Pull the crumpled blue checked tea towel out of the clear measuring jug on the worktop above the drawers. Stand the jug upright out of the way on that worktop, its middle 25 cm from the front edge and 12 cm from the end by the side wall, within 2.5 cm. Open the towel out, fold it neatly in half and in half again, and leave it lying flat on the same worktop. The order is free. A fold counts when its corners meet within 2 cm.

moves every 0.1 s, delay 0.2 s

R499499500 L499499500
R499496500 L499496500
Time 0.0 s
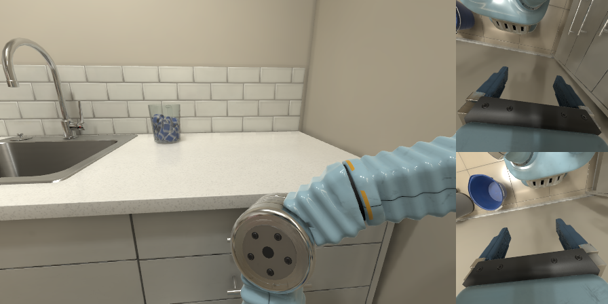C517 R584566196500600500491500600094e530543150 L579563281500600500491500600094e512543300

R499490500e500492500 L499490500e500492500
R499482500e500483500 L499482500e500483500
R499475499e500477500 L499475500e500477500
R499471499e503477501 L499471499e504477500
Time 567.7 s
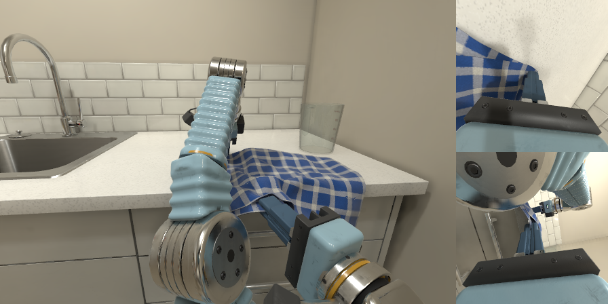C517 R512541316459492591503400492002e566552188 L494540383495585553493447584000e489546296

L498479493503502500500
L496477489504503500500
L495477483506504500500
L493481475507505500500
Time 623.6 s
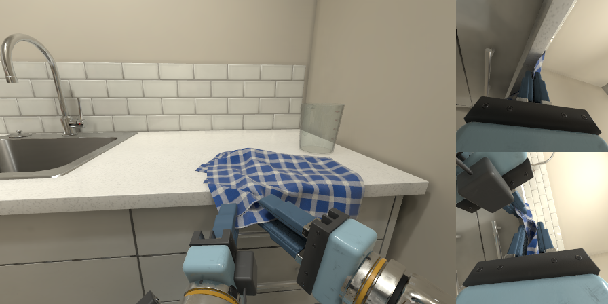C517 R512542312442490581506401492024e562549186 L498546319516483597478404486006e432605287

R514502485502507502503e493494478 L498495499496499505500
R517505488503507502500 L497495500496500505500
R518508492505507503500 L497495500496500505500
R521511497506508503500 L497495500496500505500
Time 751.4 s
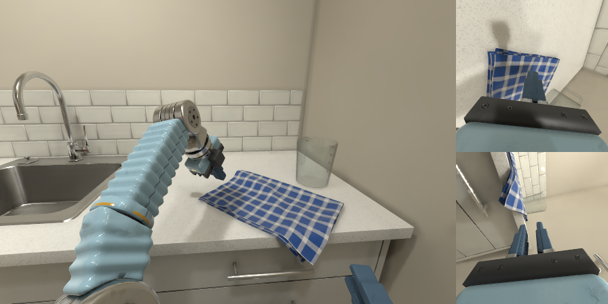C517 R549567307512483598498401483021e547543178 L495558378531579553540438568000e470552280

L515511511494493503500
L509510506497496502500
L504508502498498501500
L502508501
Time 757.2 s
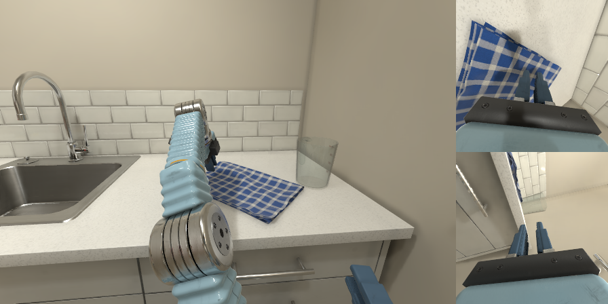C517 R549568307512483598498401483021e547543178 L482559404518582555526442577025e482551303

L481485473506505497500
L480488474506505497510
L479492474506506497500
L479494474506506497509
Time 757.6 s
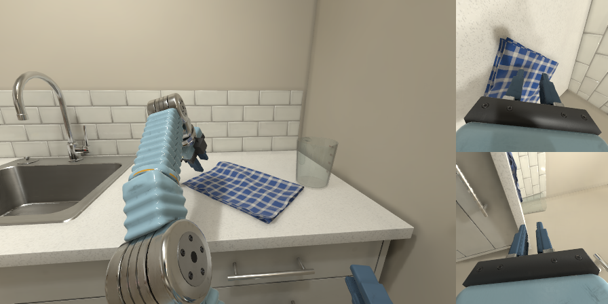C517 R549568307512483598498401483021e547543178 L474553393525576561529435570044e474551292

L479496474506506497500
L480497476505506497506
L483497480504505497500
L488497485503503498500
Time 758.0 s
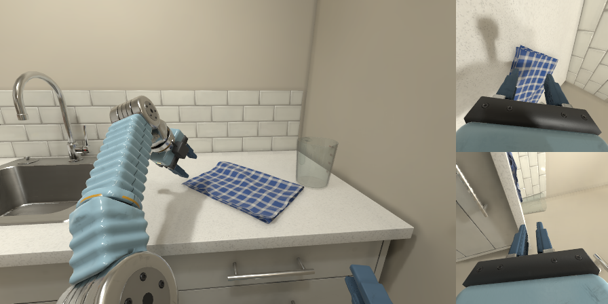C517 R549567307512483598498401483021e547543178 L466552383533569564532428561059e465555282

L494498491
L498498497500501500500
hold
hold
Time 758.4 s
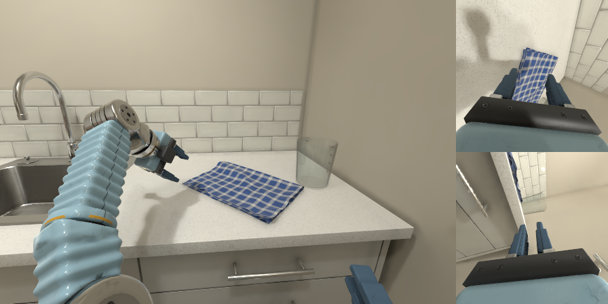C517 R549567307512483598498401483021e547543178 L462551380536567565532426559060e462557279

hold
R500499499500500500540 L499496494501499500530
R500499499500500500540 L498494489502499499500
R500498499500500500540 L495489481503498498500
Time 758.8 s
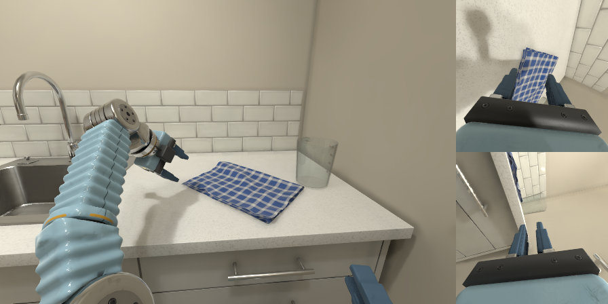C517 R549568307512483598498401483022e547543178 L462551379536567565532426559060e462557279

R500498499500500500540 L494485476504497498500
R501499499500500500540 L493483471505496498500
R501499499 L492483468506496497500
L492484466506496497500
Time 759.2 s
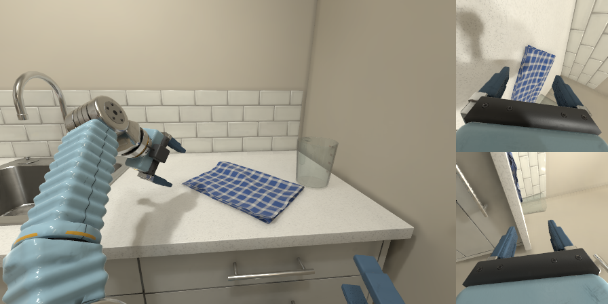C517 R549567307512483598498401483079e547543178 L460546371535562570528422556090e462558270

L492484465506496497500e503504467
R500499499 L493486463505496497500
L494487462506496497500
L494487462506496498500
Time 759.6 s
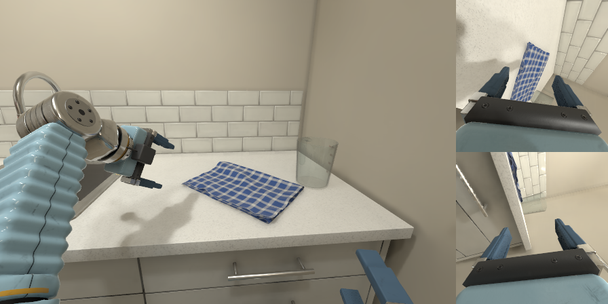C517 R549567307512483598498401483091e547543178 L457541357533555577521416550090e463559256

L494488465505496498500
L496491473504497498500
L498494482503498499500
L499496491
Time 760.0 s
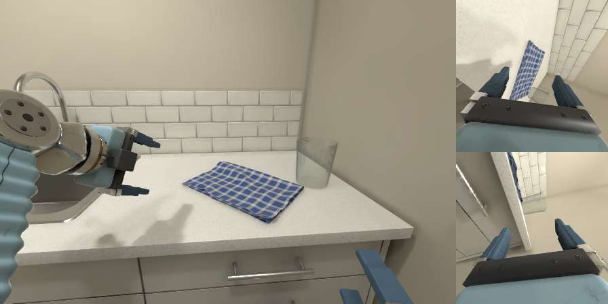C517 R549567307512483598498401483091e547543178 L454537344530548583516412545090e464563244

hold
hold
hold
hold
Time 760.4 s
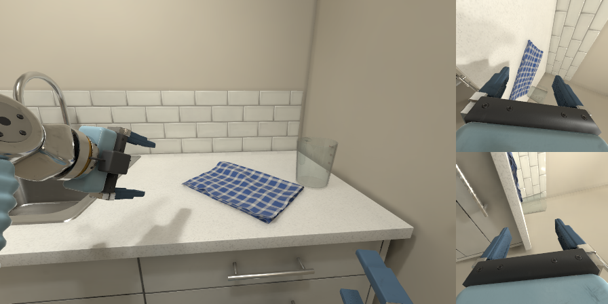C517 R549567307512483598498401483091e547543178 L454536341529547584516412544090e464564242

hold
hold
hold
hold
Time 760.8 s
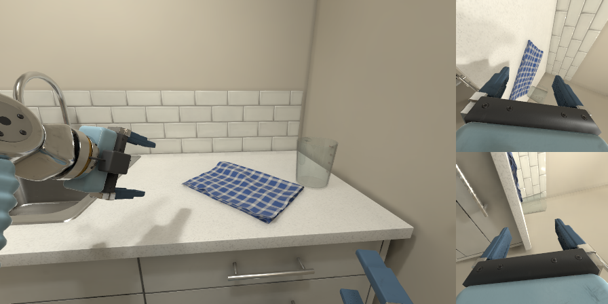C517 R549567307512483598498401483091e547543178 L454536342529547583516412544090e464564242

hold
hold
hold
hold
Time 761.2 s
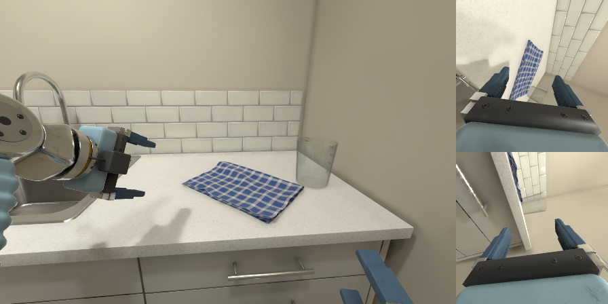C517 R549567307512483598498401483091e547543178 L454536342529547583516412544090e464564242

done
